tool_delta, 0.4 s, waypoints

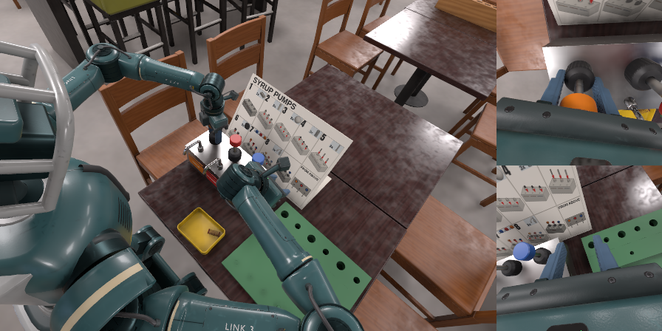R 128 607 359, 57 71 41, 58 0 -81, 44. L -64 709 615, 0 100 0, 50 0 -87, 44. Base. Camera 850, 6 82 57, 100 -7 0

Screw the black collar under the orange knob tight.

R500500500 L499500501500500526490 B500500500
